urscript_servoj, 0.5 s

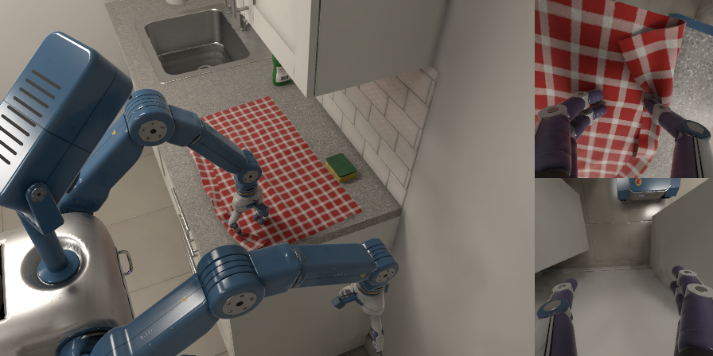R joints 131 0 65 0 -65 -90, 659 -225 1015, 0 0 -100, 0 100 0, 126, tips 0 -75 146, 12 74 147, -12 74 147. L joints 140 -3 102 4 -37 12, 539 210 927, 0 0 -100, -97 -23 0, 54, tips 0 37 145, 12 -36 146, -12 -32 146. Torso joints 717. Camera 253 -686 2095, 25 65 -72, 93 -38 -2
servoj([2.2781, -0.0005, 1.1360, 0.0004, -1.1261, -1.5701]) # right
rq_move(0) # right
set_thumb([0.000, -0.075, 0.146]) # right
set_index([0.012, 0.074, 0.147]) # right
set_middle([-0.012, 0.074, 0.147]) # right
servoj([2.4378, -0.0524, 1.7853, 0.0636, -0.6374, 0.2136]) # left
rq_move(146) # left
set_thumb([0.000, 0.037, 0.145]) # left
set_index([0.012, -0.036, 0.146]) # left
set_middle([-0.012, -0.032, 0.146]) # left
set_torso([0.717])

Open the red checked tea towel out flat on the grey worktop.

servoj([2.2766, -0.0008, 1.1328, 0.0006, -1.1277, -1.5700]) # right
servoj([2.4425, -0.0570, 1.7985, 0.0701, -0.6301, 0.2116]) # left
rq_move(188) # left
set_thumb([0.000, 0.023, 0.143]) # left
set_index([0.012, -0.026, 0.145]) # left
set_middle([-0.012, -0.021, 0.145]) # left
